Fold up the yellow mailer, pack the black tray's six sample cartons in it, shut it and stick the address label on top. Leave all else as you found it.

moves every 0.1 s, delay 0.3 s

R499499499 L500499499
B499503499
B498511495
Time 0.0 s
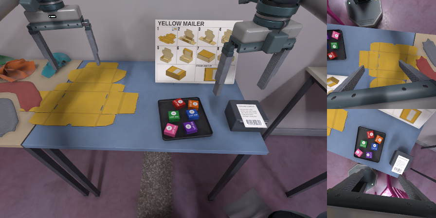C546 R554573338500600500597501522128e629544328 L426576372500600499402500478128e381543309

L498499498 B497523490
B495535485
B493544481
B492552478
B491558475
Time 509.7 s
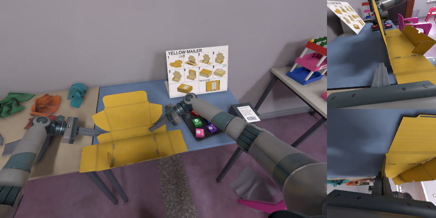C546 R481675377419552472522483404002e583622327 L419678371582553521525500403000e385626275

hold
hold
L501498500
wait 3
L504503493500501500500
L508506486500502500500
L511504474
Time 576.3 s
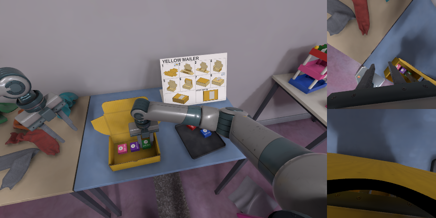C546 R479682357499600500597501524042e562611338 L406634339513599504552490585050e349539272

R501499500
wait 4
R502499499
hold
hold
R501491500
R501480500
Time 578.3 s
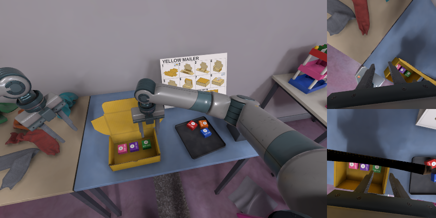C546 R489658359499600500597501524058e576600342 L407634339513599504552490585050e349540272

R575501516500498499500
R575504516500495499500
R575508517500492500500
R573510518500490500500e551484476
R569513517500488500500
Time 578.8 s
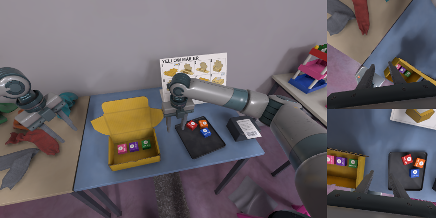C546 R522658366499600500597501526058e604596335 L406634339513599504552490585050e349539272

R561514514500488499500
R547512511501490499500
R532508508501493499500
R516504504
R506501501
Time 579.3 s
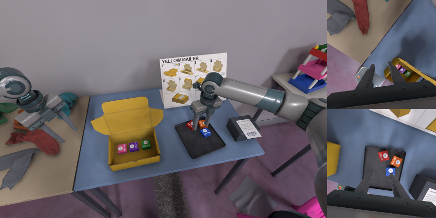C546 R552664374499600499591501541058e623590325 L406634339513599504552490585050e348540272

R501500500500500500500
hold
R500499499
hold
hold
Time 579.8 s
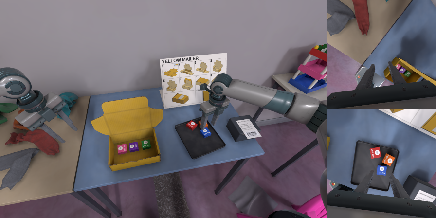C546 R558666376500600499589501545058e625590324 L406634339513599504552490585050e349540272

hold
R499499498
hold
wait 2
R500507499
R500516500
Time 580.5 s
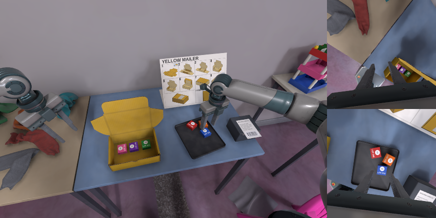C546 R557666375499600499589501545058e625590324 L406634339513599504552490585050e349540272

R500526500
R500531500
R500529500
R500525500
R500517500
R501511499
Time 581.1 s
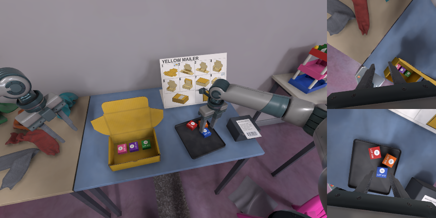C546 R557675376499600499589501545058e623595323 L406634339513599504552490585050e349540272

R501505500
R500502500
hold
hold
R500499499500500500478
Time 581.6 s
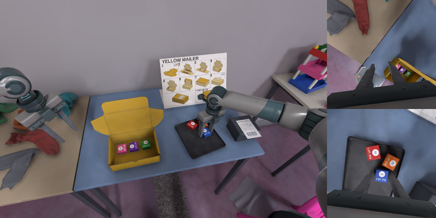C546 R558682376499600499589501545058e622597323 L406634339513599504552490585050e349540272

hold
hold
hold
hold
R500498499500500500494
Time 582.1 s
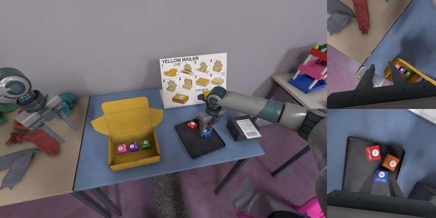C546 R557682376499600499589501545042e622597323 L406634339513599504552490585050e349540272

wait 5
R500490499
R499479498
R496463498501501500500
R491454495500502500500e502482508
R475455492500506500500e492486514
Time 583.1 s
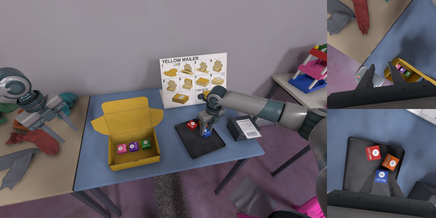C546 R557679376499600499589501545042e622596323 L406634339513599504552490585050e349540272

R458464488499509500500
R441475483499512500500
R432482480499513500500
R426487476500511500500
R423490473500508500500
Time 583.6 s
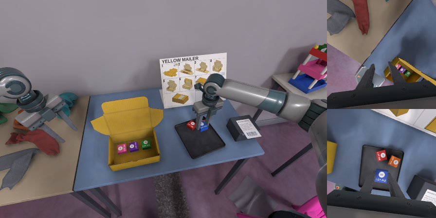C546 R547663373499600500592501538042e621591327 L406634339513599504552490585050e348540272

R423492471500505500500e439514523
R424494470e436512520
R424496469500501501500e434511517
R424498468
R424498469
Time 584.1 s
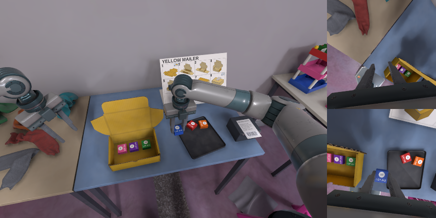C546 R514658362500600500597500525042e598597337 L406634339513599504552490585050e349539272

R425497470e428501509
R426497471e428492509
R428498472e429491504
R435502474
R444507478
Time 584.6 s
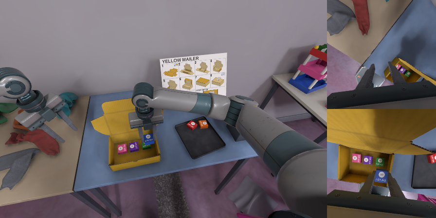C546 R477657347500600500597500524042e561600344 L406634339513599504552490585050e349539272

R460520485
R476533491
R490543497
R498546499
R501540500
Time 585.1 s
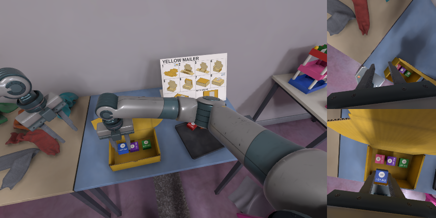C546 R454664338500600499597500525042e539603340 L407635339513599504552490585050e350540272

R502530499
R501519500
R501513499
Re498500500
R501502499501500500514
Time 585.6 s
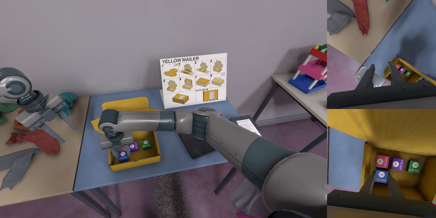C546 R453679338499600499597501524042e538610336 L407634339513599504552490585050e349540272

R502500500500500500508
R501499500500500500500
hold
hold
R501499499
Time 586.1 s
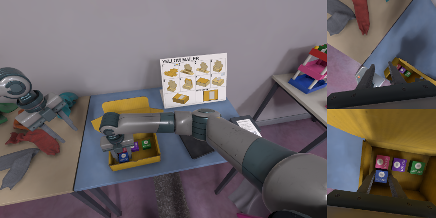C546 R453682339499600500597501525050e539611336 L407634339513599504552490585050e349539272

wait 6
R502499500
hold
hold
hold
R501490499
R501478500
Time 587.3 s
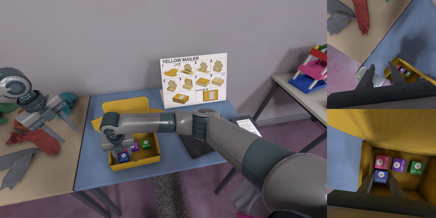C546 R453682339499600500597501525050e539611336 L407634339513599504552490585050e349539272

R502459500
R504445499
R510446502
R519456505500500500505e513479514
R536473513e531485513
R552486518499500499503e548490511
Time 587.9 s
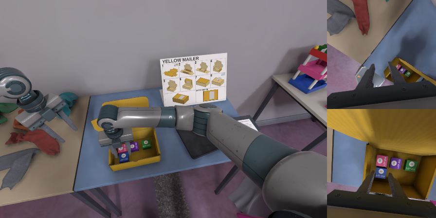C546 R454667339499600500597501525050e540604340 L407634339513599504552490585050e349539272

R567494523e562493508
R574496525
R576497526500500500500
R576498526
R576499526
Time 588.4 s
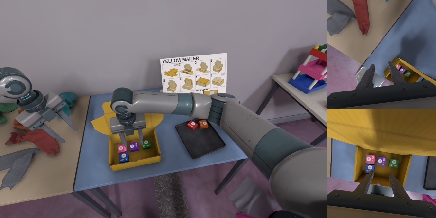C546 R470658345499600500597501524058e555600344 L407634339513599504552490585050e349539272

R576499526
R576501527500503499500
R574502530500507499500e558485484
R565504532500515500500
R554505533500523500500
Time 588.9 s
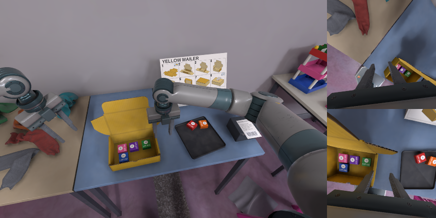C546 R507657359499600500597501524058e593595340 L406634339513599504552490585050e349539272

R539507531500531500500
R528508529500536499500
R520509528500538499500
R518509528501539499500
R517509527501538500500
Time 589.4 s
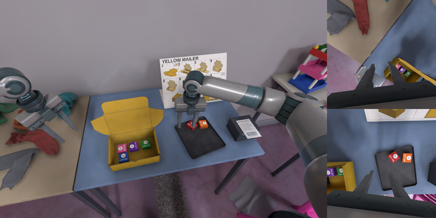C546 R530659372499600500600501499058e607592335 L406634339513599504552490585050e348540272

R516509525501536500500
R513507520501528500500
R508504514501520500500e495501502
R504502507501511500500
hold
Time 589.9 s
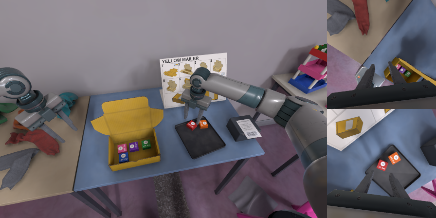C546 R539664386499600500580501439058e607596334 L406634339513599504552490585050e349539272

hold
hold
hold
hold
hold
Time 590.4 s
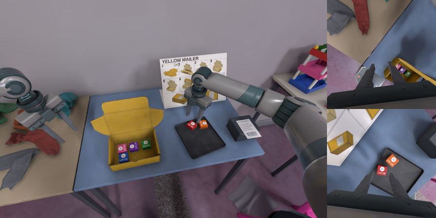C546 R540666388499600501571501429058e606595334 L406634339513599504552490585050e349540272

R500499499
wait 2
R501506500
R501513501
R502523501
R502527501500501500500
R502527499
R501522499
R501516498
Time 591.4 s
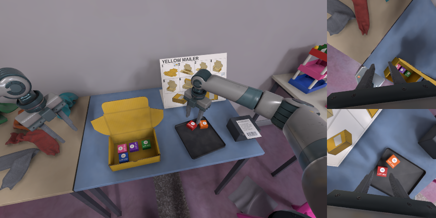C546 R540670389499600501571501429058e606597333 L406634339513599504552490585050e349540272

R500510499
hold
hold
hold
R501499499500500500478
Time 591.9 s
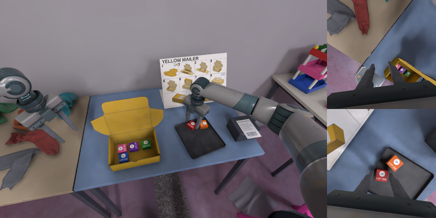C546 R541680389499600500570501429058e604602332 L406634339513599504552490585050e349540272

hold
hold
hold
R500499499500500500493
R500499499500500500504
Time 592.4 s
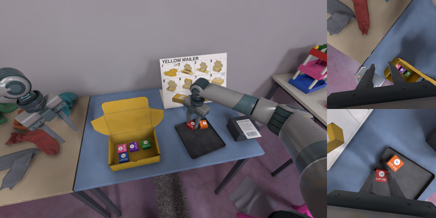C546 R541680389499600500570501429042e604602332 L406634339513599504552490585050e349540272

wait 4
R500490499
R500479499500499500500
R499465497500496500500e504484507
R496459494500491500500e505481508
R492463487500482500500e505483506
R488473479500473500500e503488504
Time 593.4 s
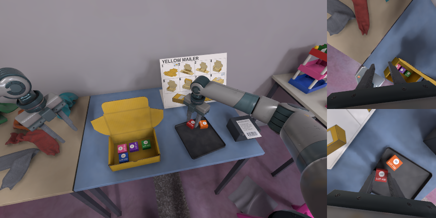C546 R541676389499600500571501429042e604601332 L406634339513599504552490585050e349540272

R485483473499465500500
R483487471499462500500
R483489470499461500500
R482489470500461500500
R473490467500463500500
